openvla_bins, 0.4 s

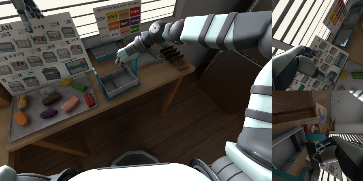R -62 -120 508, -38 13 92, -81 42 -40, 0, tips 12 33 104, 19 45 105, 5 43 105, -8 36 47. L -330 -226 371, 0 57 82, 16 81 -56, 81, tips 13 10 103, 18 -89 104, 3 -89 105, -11 -90 102. Base. Head -4 55. Camera 502, 0 -57 -82

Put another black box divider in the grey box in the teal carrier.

128 152 163 128 128 126 0 128 128 128 128 128 128 128 128 128 128 128 128 128 128 128 128 128 128 255 128 128 128 128 128 128 128 128 128 128 128 128 128 128 128 128 128
